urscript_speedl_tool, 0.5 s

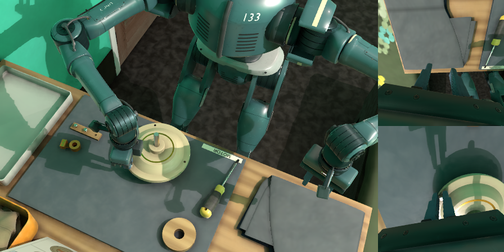R -131 1028 552, -1 100 1, 18 -1 98, 10. L 346 913 433, 0 100 0, -77 0 64, 40. Base. Camera 1104, 3 83 55, 100 -4 0

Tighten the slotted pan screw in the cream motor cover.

speedl(in_tool([-0.003, -0.006, -0.001, 0.01, -0.01, -1.29]), a=5) # right
rq_move(198) # right
speedl(in_tool([0.000, 0.000, 0.000, 0.00, 0.00, 0.00]), a=5) # left
rq_move(162) # left
set_base([0.000, 0.000, 0.000])
